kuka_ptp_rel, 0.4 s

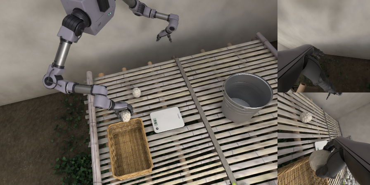R joints -19 52 113 67 -49 -71, 407 -410 207, 38 -19 -90, 30 95 -7, 55, tips 15 12 124, 24 82 125, 5 81 125, -13 77 122, -34 76 110. L joints 3 36 74 -156 111 -15, 297 469 102, 7 6 -100, 99 -10 7, 96, tips 15 12 123, 26 -105 124, 5 -106 125, -16 -106 122, -40 -102 103. Torso joints 598. Base. Camera 900 -866 1322, -36 47 -81, 87 47 -12

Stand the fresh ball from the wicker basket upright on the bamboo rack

R: PTP_REL {A1 -6.66, A2 -5.67, A3 7.38, A4 -0.65, A5 -4.82, A6 -10.39}
R: GRIP(40.3)
